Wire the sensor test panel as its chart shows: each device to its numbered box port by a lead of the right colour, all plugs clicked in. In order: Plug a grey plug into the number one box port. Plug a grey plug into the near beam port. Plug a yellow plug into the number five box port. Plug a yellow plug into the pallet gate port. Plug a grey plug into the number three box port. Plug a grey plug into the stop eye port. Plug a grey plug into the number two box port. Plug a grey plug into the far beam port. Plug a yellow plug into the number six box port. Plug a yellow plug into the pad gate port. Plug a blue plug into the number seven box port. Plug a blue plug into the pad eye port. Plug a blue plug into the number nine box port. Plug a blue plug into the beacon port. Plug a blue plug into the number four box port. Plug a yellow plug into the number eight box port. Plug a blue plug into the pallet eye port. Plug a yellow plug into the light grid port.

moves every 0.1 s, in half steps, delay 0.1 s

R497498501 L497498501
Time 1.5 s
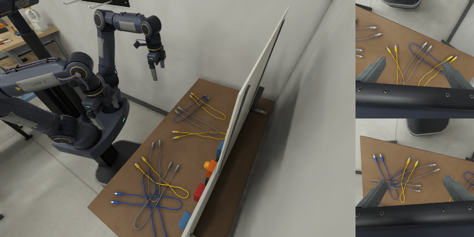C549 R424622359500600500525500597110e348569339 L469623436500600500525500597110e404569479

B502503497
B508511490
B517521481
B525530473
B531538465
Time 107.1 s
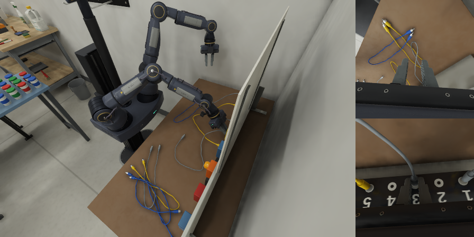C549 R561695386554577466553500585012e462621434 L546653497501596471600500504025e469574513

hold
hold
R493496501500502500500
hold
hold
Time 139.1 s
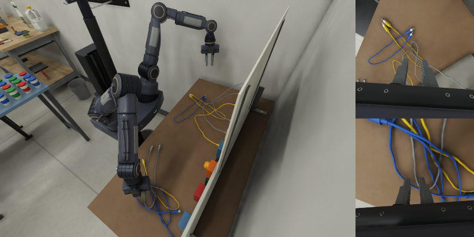C549 R447703305502599486599501516016e448592371 L546653497501595470600500504025e469576520

hold
hold
R496500498 L496498498
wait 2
R498498499
hold
R498502499
R498514499501502498500e509512495
R500524500
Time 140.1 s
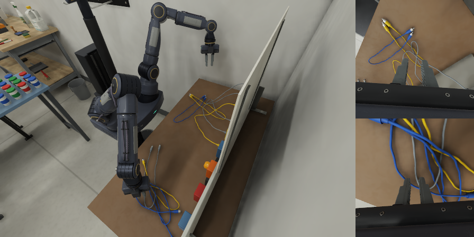C549 R447705304502599486599500516016e448593370 L545653497501595470600500504025e469576520

R502532501
R500536500
R498528499
R497520501
R499512502
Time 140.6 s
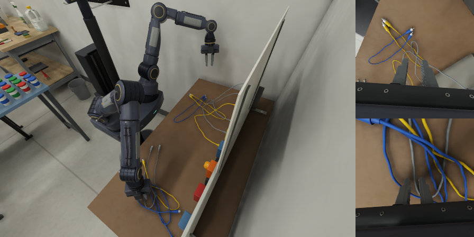C549 R448712304502599486599500515016e450598366 L545653497501595470600500504025e469576520

hold
R498500499
R498500499500500500484
hold
R498498499
hold
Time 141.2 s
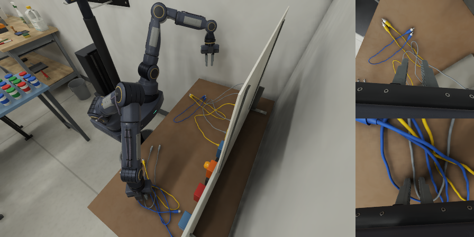C549 R448714304502599486599500515004e450598365 L545653497501595470600500504025e469576520

hold
hold
hold
hold
R498480504
R499458508498500499500
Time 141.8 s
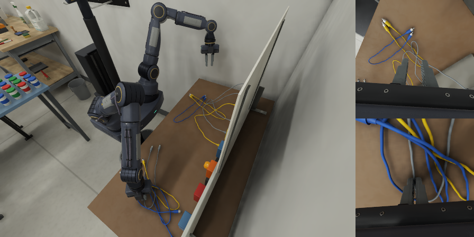C549 R448713304502599486599500515004e450597366 L545653497501595470600500504025e469576520

R500434515496500498500
R502416522494500498500e484456565
R504404528494500500500e482454579
R505400530494500500500e476454583
R504400532494502500500e474460584
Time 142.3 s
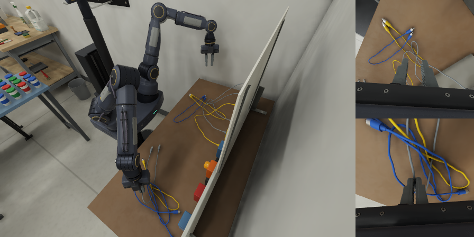C549 R449692310503598482599500516004e444584384 L545653497501595470600500504025e469576520

R504398532494500500500e471466585
R506396533494500500500
R505398530494500500500
R503396525494500500500
R502394520494500500500e472492562
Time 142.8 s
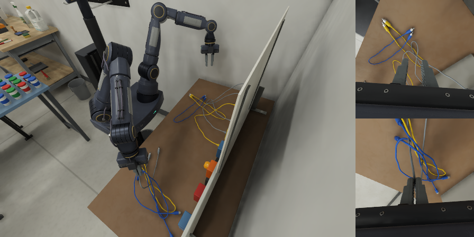C549 R451664319505597475599499516004e434576406 L546653497501595470600500504025e469576520

R500394515494500500500
R500394511494500500500
R499402508494500500500
R498410506494502500500
R498416504494500500500
